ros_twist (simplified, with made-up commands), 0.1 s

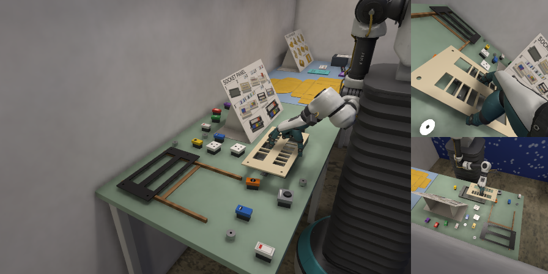R 268 -338 86, 1 0 -100, 0 -100 0, 85, tips 15 -4 124, 24 96 126, 6 97 125, -10 43 56, -22 42 51. Base. Camera 1095 -118 599, -72 -49 -48, -55 84 -4

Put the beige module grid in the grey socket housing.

twist: {linear: {x: -0.026, y: -0.008, z: -0.003}, angular: {x: 0.00, y: 0.00, z: 0.00}}
gripper: {position: 0.070}
thumb: {thumb_x: 0.000, thumb_y: 0.000, thumb_z: 0.000}
index: {index_x: 0.000, index_y: 0.000, index_z: 0.000}
middle: {middle_x: 0.000, middle_y: 0.000, middle_z: 0.000}
ring: {ring_x: 0.000, ring_y: 0.000, ring_z: 0.000}
little: {little_x: 0.000, little_y: 0.000, little_z: 0.000}
cmd_vel: {linear: {x: 0.000, y: 0.000}, angular: {z: 0.00}}
